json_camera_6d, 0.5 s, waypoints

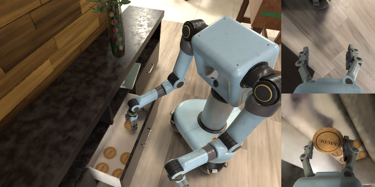R -75 230 1376, -14 68 72, 54 66 -53, 85. L 217 461 1017, 30 54 78, 42 66 -62, 104. Camera 1350, 0 -68 -73
{"right": {"position": [-0.075, 0.230, 1.376], "rotation": [0.833, -0.310, 0.459, 0.536, 0.660, -0.527], "gripper": 0.085}, "left": {"position": [0.217, 0.461, 1.017], "rotation": [0.855, -0.517, 0.030, 0.421, 0.661, -0.621], "gripper": 0.104}}

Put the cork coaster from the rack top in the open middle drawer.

{"right": {"position": [-0.078, 0.248, 1.392], "rotation": [0.832, -0.306, 0.463, 0.535, 0.663, -0.523], "gripper": 0.072}, "left": {"position": [0.231, 0.485, 1.051], "rotation": [0.843, -0.539, -0.002, 0.421, 0.661, -0.622], "gripper": 0.104}}
